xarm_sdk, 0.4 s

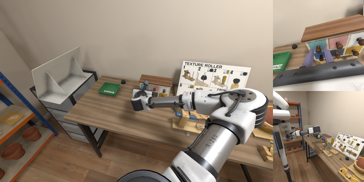R 821 53 138, 94 -5 -35, -5 -100 0, 32. Base. Camera 254 14 603, 75 12 -65, 16 -99 0
arm.set_servo_cartesian([820.6, 53.1, 138.2, -179.6, -69.7, -3.2])
arm.set_gripper_position(250)
base.move(0.0, 0.0, 0.0)

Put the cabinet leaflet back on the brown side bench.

arm.set_servo_cartesian([791.9, 56.4, 174.8, -179.7, -69.9, -3.2])
base.move(0.1, 0.1, 0.0)
